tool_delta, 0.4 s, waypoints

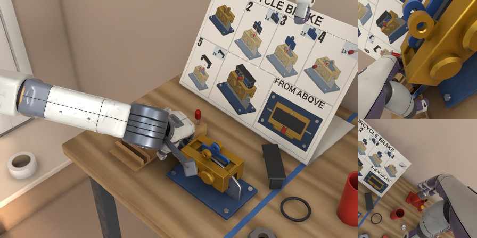R 177 235 502, 0 100 0, 68 0 74, 96, tips 15 -12 123, 21 106 124, 4 106 125, -13 107 122, -28 104 102. L -32 669 681, -24 92 30, -69 6 -72, 31, tips 15 -23 124, 24 -70 125, 7 -70 125, -10 -40 66, -22 -39 60. Camera 1554, -1 65 76, 100 2 0

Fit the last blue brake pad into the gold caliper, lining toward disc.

R500500500 L499499496510499494488t501491499i499506499m500505499l501500499
